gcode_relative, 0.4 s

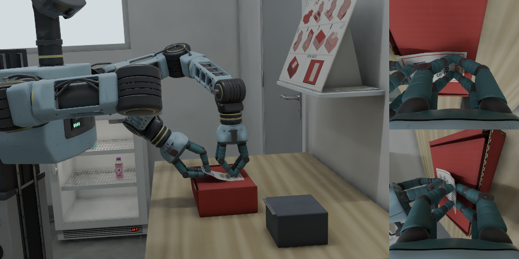R 423 77 100, 72 18 -67, -65 -16 -75, 1, tips 19 -8 130, 19 9 131, -19 8 131, -19 -8 131. L 499 107 88, 0 -1 -100, 97 25 0, 0, tips 19 3 129, 19 -6 130, -19 -5 131, -19 4 131. Base. Camera 598 -1108 433, -16 97 -18, 99 15 -5

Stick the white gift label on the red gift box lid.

T1 G91 G1 X0.3 Y0.1 Z-0.2 A0.0 B0.0 C0.0 S25.0
T1 M100 (thumb) 0.0 -9.8 -0.1
T1 M100 (index) 0.0 9.7 0.0
T1 M100 (middle) 0.0 18.1 -1.2
T1 M100 (ring) 0.0 -10.7 0.0
T2 G91 G1 X0.4 Y0.1 Z-0.2 A0.0 B0.0 C0.0 S0.2
